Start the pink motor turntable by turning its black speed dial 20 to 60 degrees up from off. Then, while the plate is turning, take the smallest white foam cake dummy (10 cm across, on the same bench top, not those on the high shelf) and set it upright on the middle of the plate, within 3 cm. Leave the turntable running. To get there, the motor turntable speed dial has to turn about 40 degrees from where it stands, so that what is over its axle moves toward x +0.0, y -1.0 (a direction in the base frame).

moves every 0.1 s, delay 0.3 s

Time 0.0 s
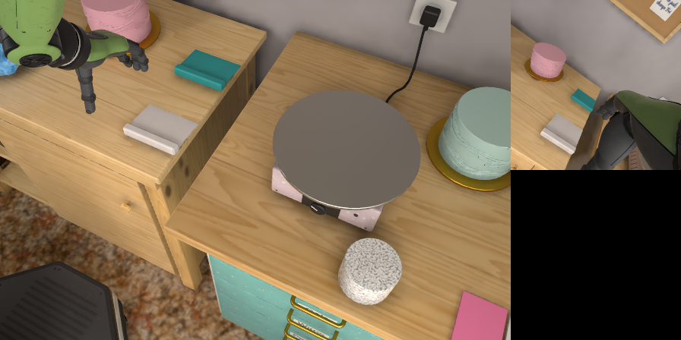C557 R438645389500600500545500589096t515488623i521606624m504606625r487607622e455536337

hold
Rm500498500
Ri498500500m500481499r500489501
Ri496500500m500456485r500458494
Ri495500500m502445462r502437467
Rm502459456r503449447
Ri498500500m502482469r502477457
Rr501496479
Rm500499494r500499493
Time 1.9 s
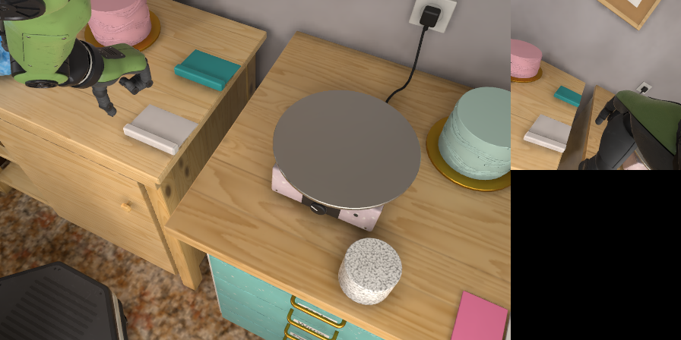C557 R448648384500600509565493576038t515510625i516582626m506544574r490540566e457545321

R527507484504516499500
R528507484505516499500r500500502
R529508484505516500500
R530509483505516500500
R531509483505516500500
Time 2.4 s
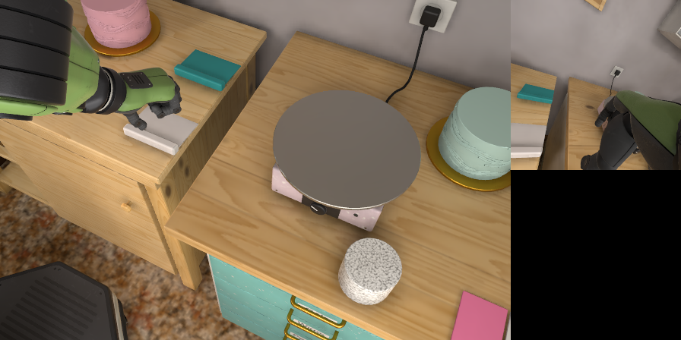C557 R460652377504599516582488556036t515512624i515583625m506544574r490540565e457553309

R531509482505515500500
R531509482505514500500
R530509482506514500500
R531508482506513500500
R531508482506512501500
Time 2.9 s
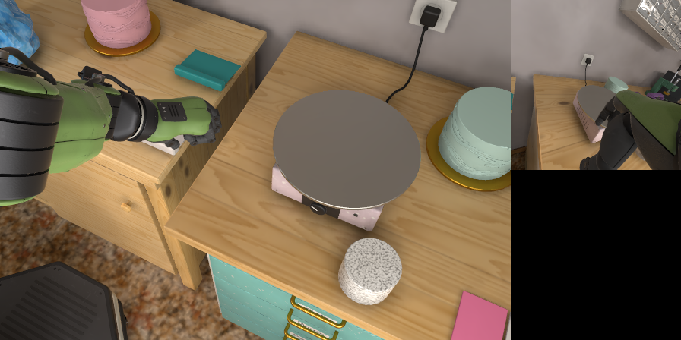C557 R476657368509597523594484530039t515510624i515584625m506544574r490540566e454562298

R531508483507511502500
R530509483508511502500
R530509482509510503500
R530509481510510503500
R529508483511510503500
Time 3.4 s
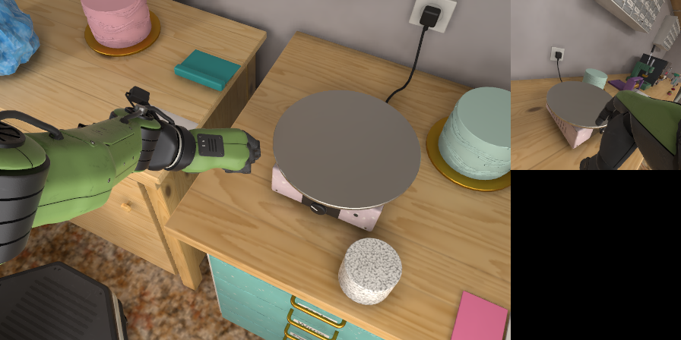C557 R493661359513594532599484506039t515510624i515584625m506544574r490540566e450569290

R527508484512511503500
R525508485513512502500
R524508485512513502500
R523508486512513501500
R522507488510513500500
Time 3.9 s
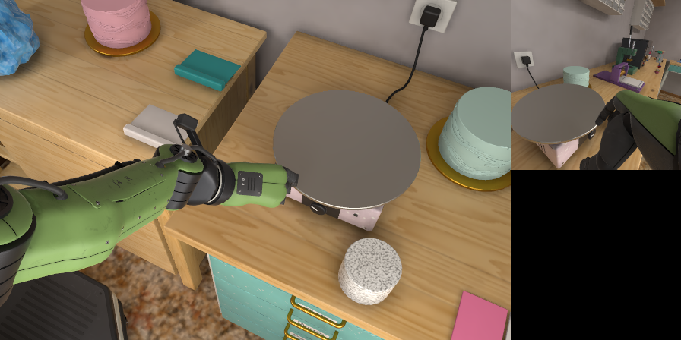C557 R509666350516586549598492483039t515510624i515584625m506544574r490540566e444581283

R520507489509512500500
R518506490508511500500
R516505492507510500500
R511503495505507500500
R505501498502504500500
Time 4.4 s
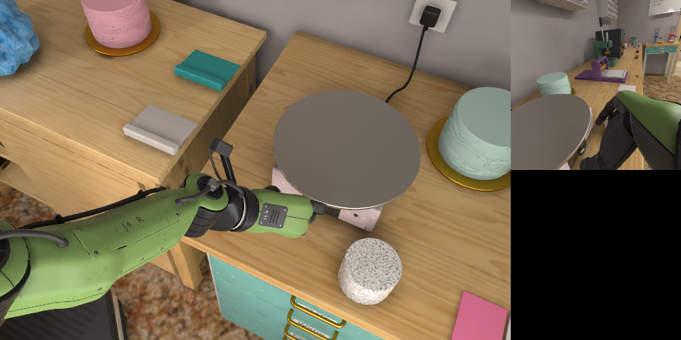C557 R519669344525577559593498463039t515510624i515584625m506544574r490540566e439592282

hold
hold
hold
hold
R501499501
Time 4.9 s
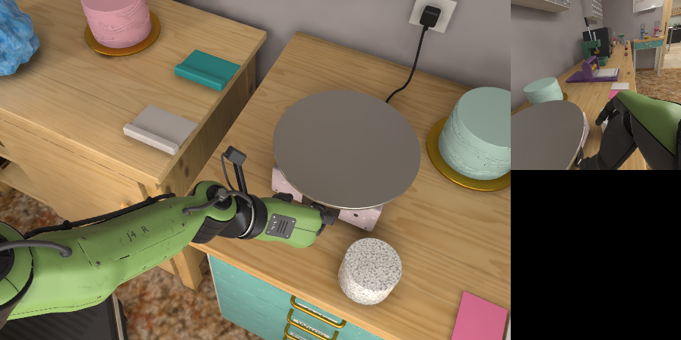C557 R523670342531573560589500455039t515510624i515584625m506544574r490540566e437597284

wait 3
R500502500500500500500
R500509500e500509500
R500518500e500517500
R500525500e500525500
R500527500e498527501
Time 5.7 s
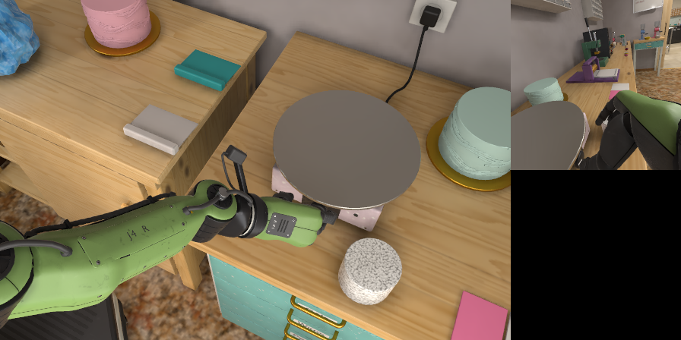C557 R523671342531573561589500455039t515510624i515584625m506544574r490540566e437599284

R500526500e498527501
R499522500e500523500
R499516500e503515498
Re504506498
R500502500
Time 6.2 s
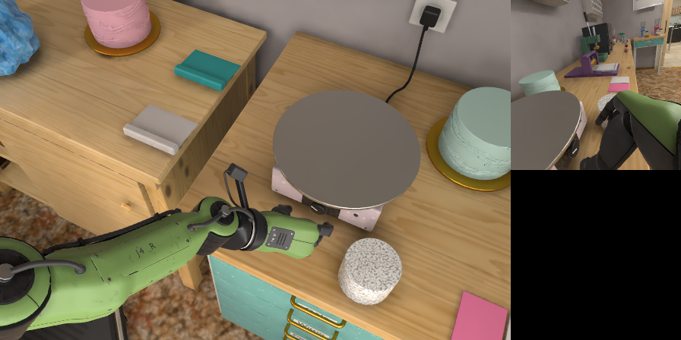C557 R523684342531573561589500455039t515510624i515584625m506544574r490540566e437612284

hold
hold
hold
R501501502
R502503504501501500500
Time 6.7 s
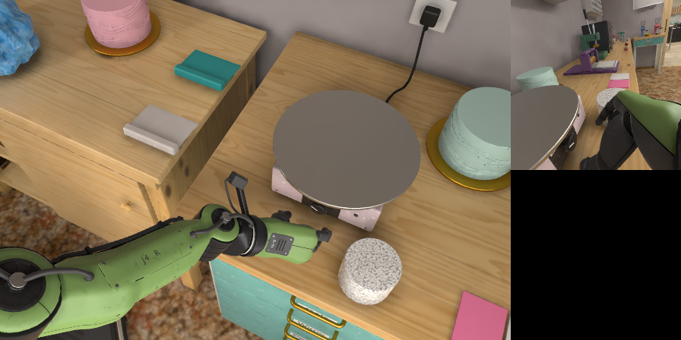C557 R523687342531573561589500455039t515510624i515584625m506544574r490540566e438614284

R503504505501502499500
R503504505501502499500
R504504506501502499500
R504505507
R505505507500502499500
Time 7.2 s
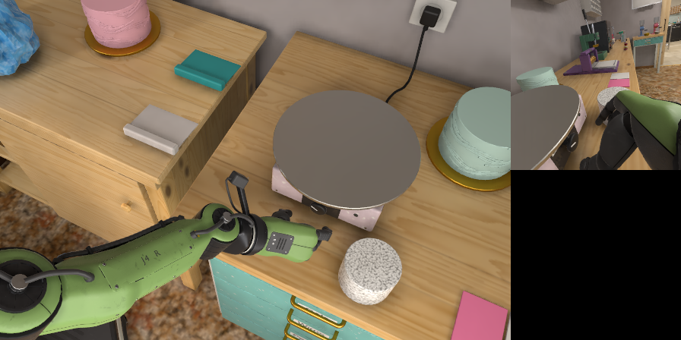C557 R524688343532573561589500454039t515510624i515584625m506544574r490540566e437617285

R505504508
R505504508500502499500
R504505509
R505505508499501499500
R505505508498501500500
